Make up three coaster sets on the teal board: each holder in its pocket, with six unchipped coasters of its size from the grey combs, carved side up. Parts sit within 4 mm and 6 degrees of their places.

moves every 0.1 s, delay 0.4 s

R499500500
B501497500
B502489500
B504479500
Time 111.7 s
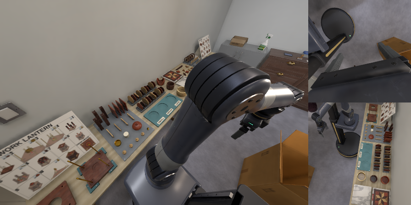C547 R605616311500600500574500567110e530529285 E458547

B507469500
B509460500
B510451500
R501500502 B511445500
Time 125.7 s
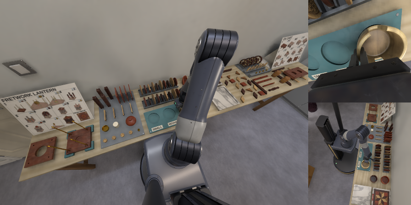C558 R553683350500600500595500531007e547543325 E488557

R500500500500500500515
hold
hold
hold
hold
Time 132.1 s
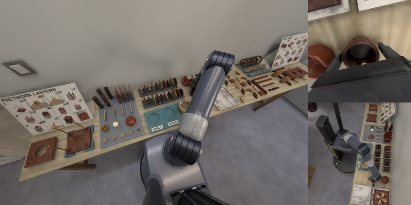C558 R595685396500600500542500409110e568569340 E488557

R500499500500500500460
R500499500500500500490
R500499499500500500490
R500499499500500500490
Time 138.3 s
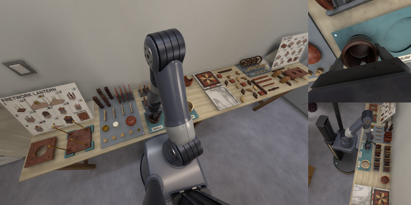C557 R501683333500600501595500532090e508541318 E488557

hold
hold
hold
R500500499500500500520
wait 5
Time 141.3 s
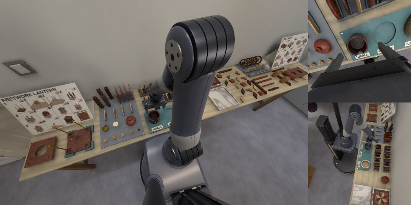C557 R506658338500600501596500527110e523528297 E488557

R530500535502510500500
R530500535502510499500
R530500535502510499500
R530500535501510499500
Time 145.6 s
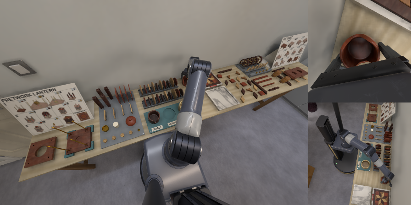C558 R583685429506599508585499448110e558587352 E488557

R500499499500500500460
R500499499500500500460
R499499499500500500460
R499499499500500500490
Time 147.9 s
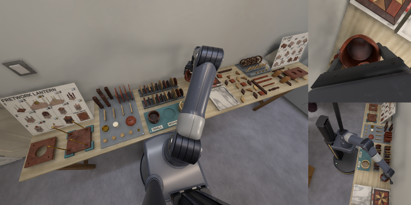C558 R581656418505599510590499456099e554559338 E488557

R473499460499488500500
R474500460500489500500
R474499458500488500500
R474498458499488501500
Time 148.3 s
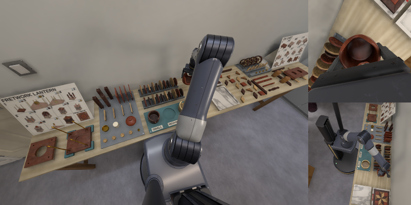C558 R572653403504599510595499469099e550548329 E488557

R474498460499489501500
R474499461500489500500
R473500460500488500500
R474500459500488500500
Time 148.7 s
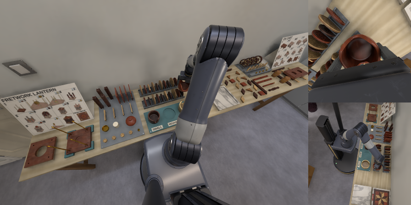C558 R559653384503599511599499489099e543536315 E488557

R474499459499488500500
R474500460499488500500
R475504462500489501500
R478511466500490501500
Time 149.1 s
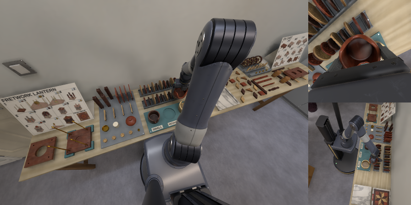C558 R547653366501599511600499507099e538530304 E488557

R484524474499492500500
R489535483499494500500
R494542492500496501500
R497544496
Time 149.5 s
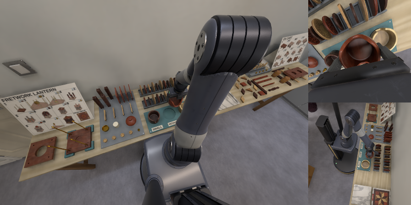C557 R536655350499599511597499524099e534527295 E488557

R499535498500500500500
R500524499
R501511499
R501503499
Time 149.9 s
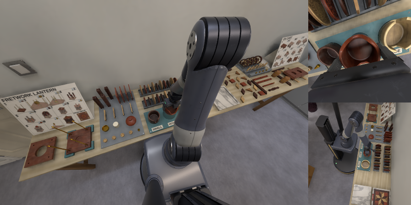C557 R532668344498599510595499531099e533531307 E488557

hold
hold
hold
hold
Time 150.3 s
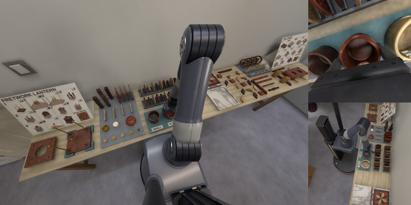C558 R532680343498599510595499532099e533539320 E488557

R501499500
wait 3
R500500500
R500502500
R500503500
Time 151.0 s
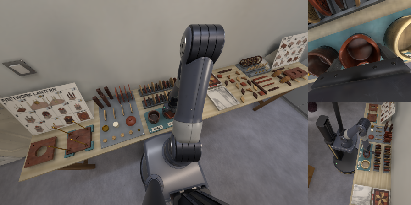C558 R532680343498599510595499531099e533539320 E488557

R501503500
R501503500
R501503499
R500503499
R500503500
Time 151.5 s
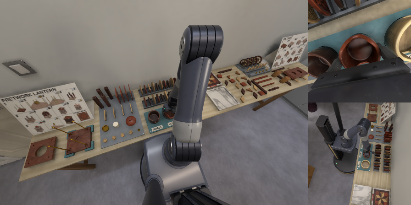C558 R532681343498599510595499531099e533540321 E488557

R500503500
R500503499
R500503499
R501499500
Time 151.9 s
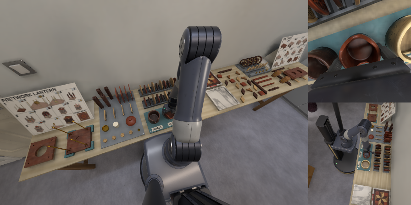C558 R532683343498599510595499531099e533541324 E488557

hold
hold
R500500499
hold
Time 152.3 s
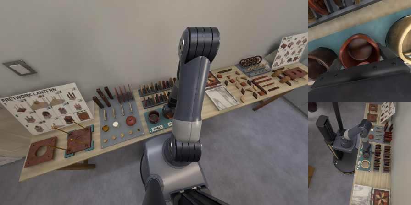C558 R532683343498599510595499532099e533542324 E488557

hold
R500500499500500500514
hold
hold
hold
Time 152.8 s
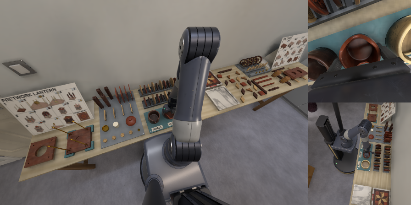C558 R532683343498599510595499531099e533542324 E488557

hold
hold
R501487500
R501473500
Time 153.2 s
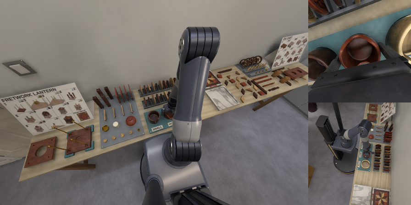C558 R532684343498599510595499531110e533542324 E488557

R500461500
R498457502
R490459510499500500500
R483467518497500500500
R482476519
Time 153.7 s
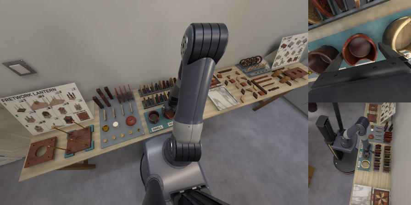C558 R532673343498599510595499532110e533534313 E488557

R486485514498499500500
R492493508
hold
hold
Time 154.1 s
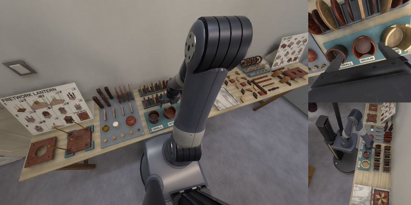C558 R526659349498600508595499531110e531529300 E488557

hold
hold
hold
R500499501
R500499502 B498500500
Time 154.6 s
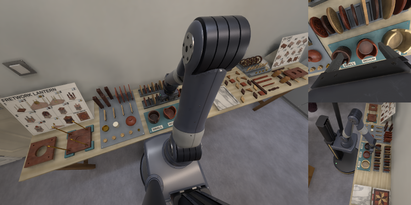C558 R524657351498600507595500532110e530529300 E488557

R500500503 B496500500
R500500503 B495500500
R500500505 B494501500
R499500507 B493501500
R499499508 B491500500
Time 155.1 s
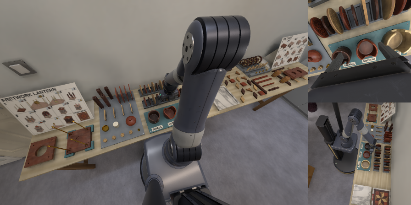C558 R524657352498600507595500532110e530529301 E488557

R499499509 B490500500
R500499511 B489501500
R499500512 B489501500
R498500512 B488501500
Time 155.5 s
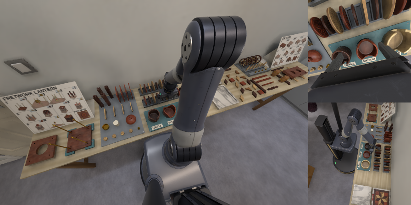C558 R523657355498600507595500532110e530529303 E488557

R498500513 B486501500
R498499513 B485501500
R499500514 B485501500
R499500515 B485501500
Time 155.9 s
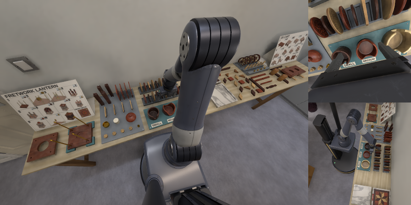C558 R523657360498600507595500532110e529531306 E488557

R498499516 B484501500
R498499515 B483501500
R498500515 B483501500
R498500516 B484501500
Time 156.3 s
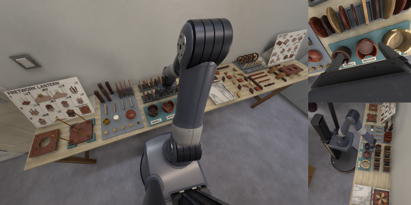C558 R522657367498600507595500532110e529533310 E488557

R498499517 B484501500
R498499516 B483501500
R498499515 B483501500
R498500515 B484501500
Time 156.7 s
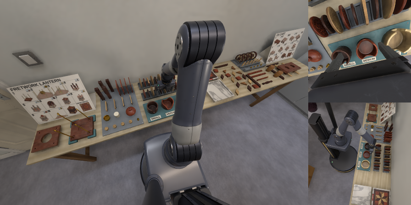C557 R521657374498600507595500532110e528535315 E488557

R499500514 B485501500
R499500515 B485501500
R499500513 B485500500
R498499512 B486500501
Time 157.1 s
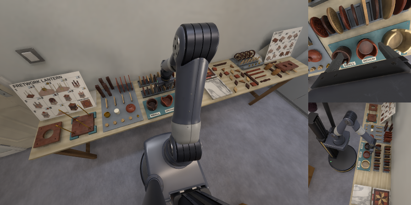C557 R520657380498600507595500532110e528537318 E488557

R498499512 B488501501
R498500511 B489501500
R499500510 B489501500
R500499508 B490501500
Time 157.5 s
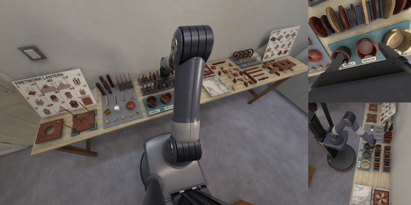C558 R519657387498600507595500532110e527541322 E488557

R500499507 B492500500
R500499507 B493500500
R500500506 B494500500
R499500503 B495501500
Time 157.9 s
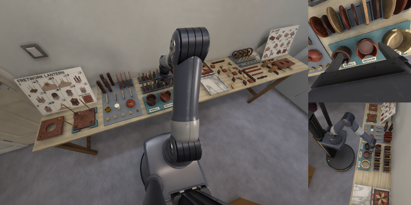C558 R518657391498600506595500532110e527542325 E488557

R500500502 B497500500
R500499501
hold
hold
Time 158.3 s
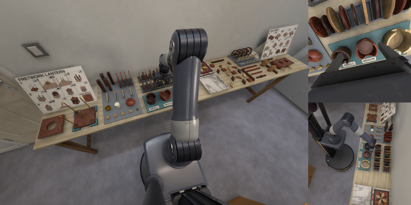C558 R518657394498600507595500532110e527544326 E488557

hold
hold
Re500502498
Re500504496
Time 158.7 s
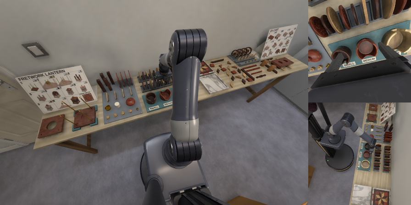C558 R518657395498600507595500532110e527544327 E488557

R501498499e501506494
Re501508493
Re501511492
Re501512491
R500499499e501513491
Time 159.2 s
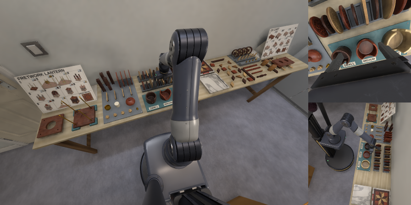C558 R518654395498600507595500532110e527543325 E488557

Re501513491
Re501513492
Re501512493
R501500499e501511495
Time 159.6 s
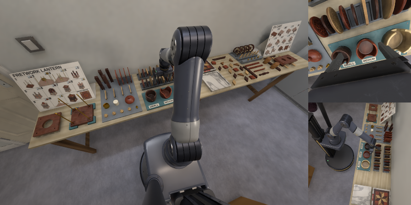C558 R518646395498600507595500532110e527540321 E488557

Re500508496
hold
R500500500
hold
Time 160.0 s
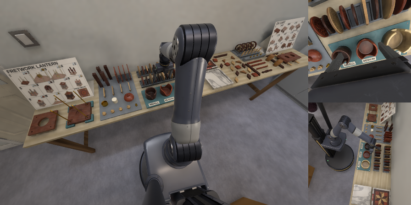C558 R518639395498600507595500532110e527538318 E488557

hold
hold
R496501504503500501460
R492503510507500502460
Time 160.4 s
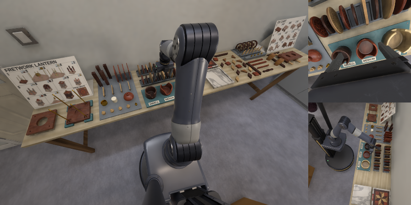C558 R518638395498600507595500532110e528537318 E488557

R488504515511500504460
R485504519513500505460
R484504520513500505460
R484505520513500504460
R486508518512500504460
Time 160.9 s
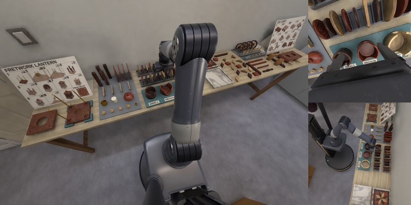C558 R516638397497599511595500532099e527538318 E488557

R488511517510500503465
R493512512
R496511507502500501500
R499507503
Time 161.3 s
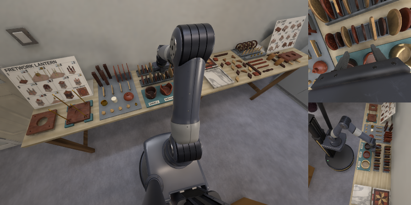C558 R508641407489594532595500532059e525539319 E488557

hold
hold
hold
hold
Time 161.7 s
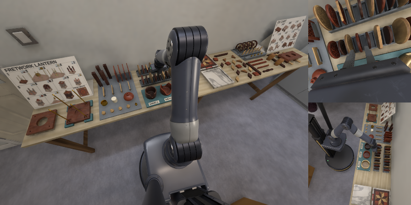C558 R505646412487591538595500532028e524541323 E488557

R500503501
R499507502
R499510504
R498511505
R498512506
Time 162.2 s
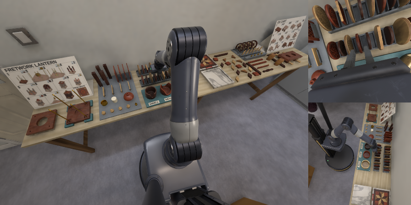C558 R505647412487591539595500532028e524542323 E488557

R499512505
R499509504
R499506502
R499503501
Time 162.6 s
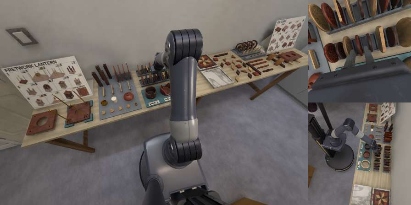C558 R504652415487591539595500532028e523545327 E488557

hold
R501499499
hold
hold
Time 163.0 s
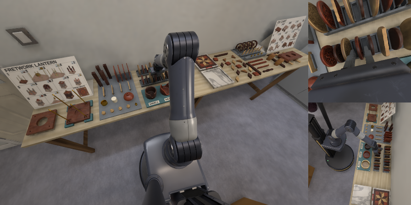C558 R504655416487591539595500532028e523547330 E488557

hold
hold
hold
R501499498
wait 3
R500499500500500500471
hold
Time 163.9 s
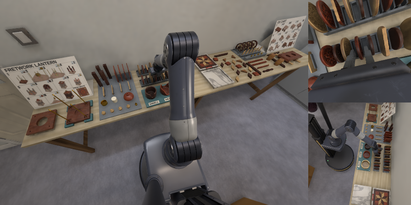C558 R504655416487591539595500532028e523547329 E488557

hold
hold
hold
R501500499
hold
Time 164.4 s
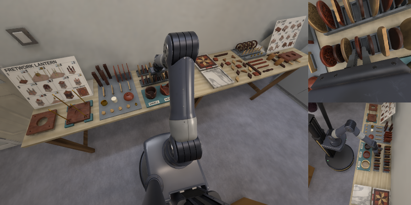C558 R504655416487591539595500532012e523547330 E488557

hold
R501484499
R501468498
R502458496
R503456494501499500500
R504461492505496498500
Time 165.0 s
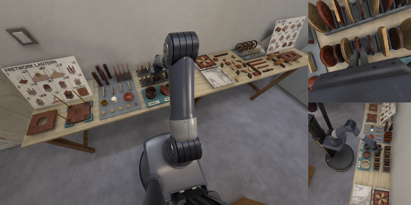C558 R504653416487591539595500532008e523546328 E488557

R504468491509493495500
R504480490510491493500
R505488490510489492500
R506495490510489492500
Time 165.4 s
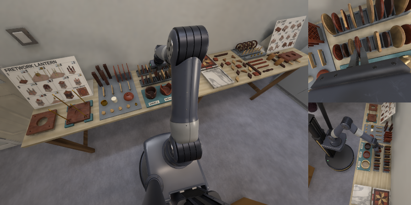C558 R505635414487590541594498534008e525538318 E488557

R507497489510489491500
R507498489510489491500
R507499489510489491500
R508500489509489491500
